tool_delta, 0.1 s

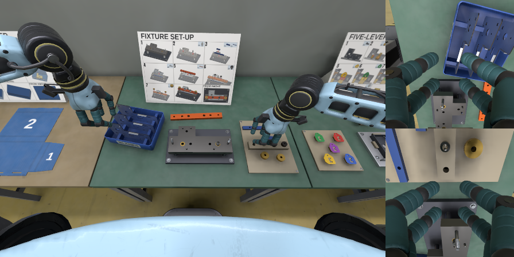R 240 492 271, -13 99 0, 0 0 -100, 23, tips 18 -19 131, 19 19 131, -19 19 131, -19 -19 131. L -270 388 279, 1 100 0, 0 0 100, 25, tips 19 21 131, 19 -21 131, -19 -21 131, -19 20 131. Base. Head 0 58. Camera 589, 0 85 53, 100 0 0

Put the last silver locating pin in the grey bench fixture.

R533495520500501500501t500501500i500500500m500500500r500500500 L500500500500500500499t500500500i500500500m500500500r500501500 B500500500
